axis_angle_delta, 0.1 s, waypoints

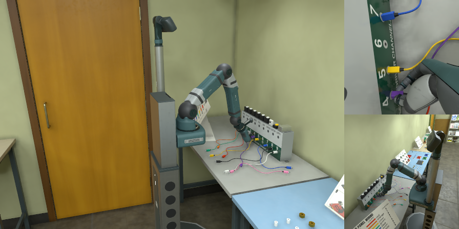R 593 157 53, 81 50 -30, -10 -38 -92, 0, tips 11 39 122, 16 58 124, 7 45 62. Base. Camera -425 -1480 812, 24 92 -30, 96 -26 -3

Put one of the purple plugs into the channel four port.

position: 0.1 0.1 -0.1; rotation: 0.60 -0.43 0.67 1.1; thumb: 0.4 -0.6 0.1; index: 0.0 0.2 0.0; middle: -0.1 -0.1 0.9
